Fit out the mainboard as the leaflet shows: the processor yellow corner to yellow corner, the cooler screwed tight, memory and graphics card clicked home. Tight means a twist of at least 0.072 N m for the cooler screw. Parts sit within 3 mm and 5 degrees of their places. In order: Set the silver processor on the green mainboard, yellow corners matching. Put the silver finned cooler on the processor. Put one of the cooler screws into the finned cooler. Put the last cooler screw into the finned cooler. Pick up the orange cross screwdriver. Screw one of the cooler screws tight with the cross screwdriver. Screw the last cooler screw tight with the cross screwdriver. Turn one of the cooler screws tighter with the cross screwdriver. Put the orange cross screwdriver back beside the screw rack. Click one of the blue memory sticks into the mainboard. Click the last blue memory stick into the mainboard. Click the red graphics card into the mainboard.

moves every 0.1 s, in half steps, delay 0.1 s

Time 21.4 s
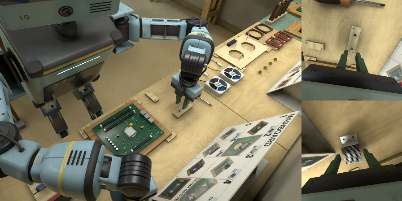C548 R499669297500600501410500456069e422614310 L542664391500600500568500426024e558623466

R501526502
R500518500
R500508500
hold
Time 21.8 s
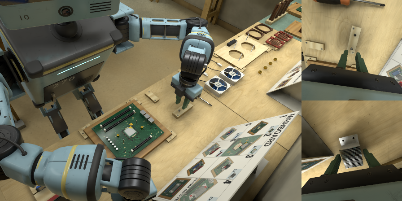C548 R499673297500600500410500456069e423617310 L542664391500600500568500426024e558623466

hold
hold
R499500498500500500493
R499500498500500500460
R499500498500500500460
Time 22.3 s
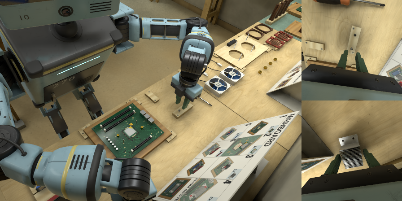C548 R499673297500600500410500456061e422617309 L542664391500600500568500426024e558623466

R500500500500500500460
R500500500500500500490
R500500500500500500490
R500500500500500500490
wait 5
R497496499
R497488499
R498478501
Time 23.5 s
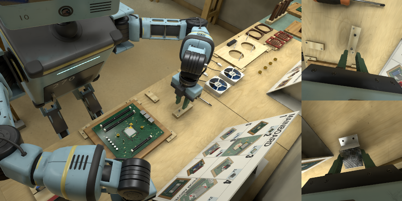C548 R499673297500600500410500456054e422617309 L542664391500600500568500426024e558623466

R501468502
R502458503
R501452509500504500500
R498450518500510500500
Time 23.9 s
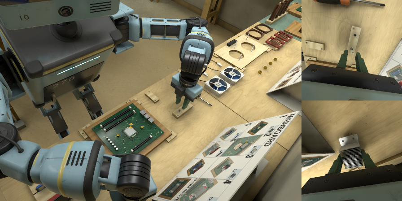C548 R498667298500600500410500456054e422614310 L542664391500600500568500426024e558623466

R494448530500516500500
R493448540500524500500
R493454550500530500500
R492464556500534500500
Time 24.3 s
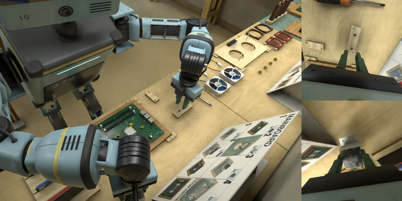C548 R498656303500600500405500467054e421608310 L542664391500600500568500426024e558623466

R494480557500534500500e493476504
R496492555501534502500
R495498558501536502500
R495496558500536500500
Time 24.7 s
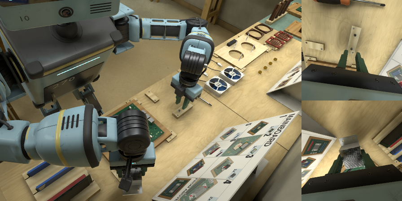C548 R496652315500600500400500492054e420604311 L542664391500600500568500426024e558623466

R494498559502534499500
R495502561502534499500
R495502561500536500500
R495500561500536500500
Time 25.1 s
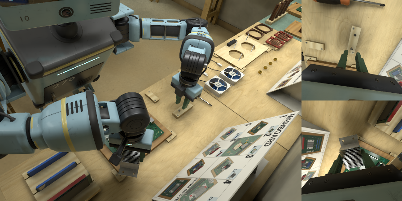C548 R495651328500600500402500518054e420601312 L542664391500600500568500426024e558623466

R496498563500536500500
R498498562500536500500
R495498558500534500500e513478516
R494498559502534499500
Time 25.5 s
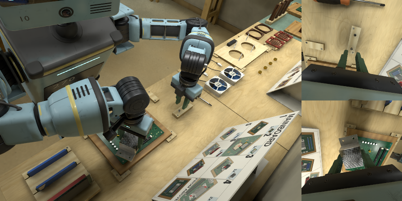C548 R495652341500600500410500544054e422599314 L542664391500600500568500426024e558623466

R493498558502534499500
R494504557501532502500
R495510554500528500500
R493520548500522500500
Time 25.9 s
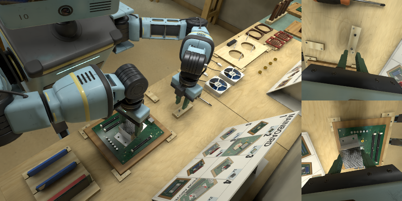C548 R493652354500600500424500565054e425595318 L542664391500600500568500426024e557623466

R494526535500514500500
R496530522500508500500
R498528511500504500500
R499522503
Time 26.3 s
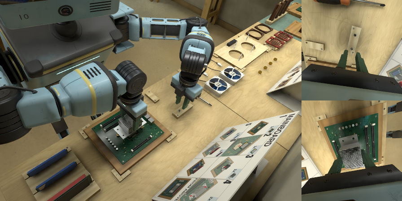C548 R492657362500600500432500573054e428595320 L542664391500600500568500426024e558623466

R500516500
R500512500
hold
hold
